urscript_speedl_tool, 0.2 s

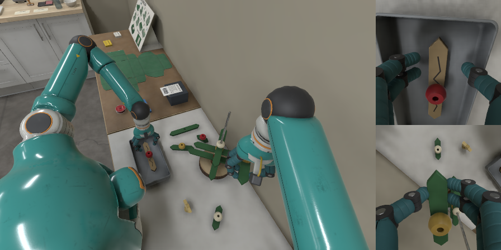R 153 444 207, -3 100 1, -95 -3 31, 20, tips 0 -20 145, 12 18 146, -12 17 146. L -182 773 496, -5 100 -4, 91 6 40, 54, tips 0 40 146, 12 -32 146, -12 -31 147. Base. Camera 1646, 2 78 63, 100 -2 0

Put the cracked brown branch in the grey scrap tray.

speedl(in_tool([0.000, 0.000, 0.000, 0.00, 0.00, 0.00]), a=5) # right
rq_move(244) # right
set_thumb([0.000, 0.000, 0.000]) # right
set_index([0.000, 0.000, 0.000]) # right
set_middle([0.000, 0.000, 0.000]) # right
speedl(in_tool([-0.087, 0.002, -0.036, -0.13, 0.03, -0.06]), a=5) # left
rq_move(149) # left
set_thumb([0.000, -0.024, 0.000]) # left
set_index([0.000, 0.000, 0.000]) # left
set_middle([0.000, 0.000, 0.000]) # left
set_base([0.000, 0.000, 0.00])
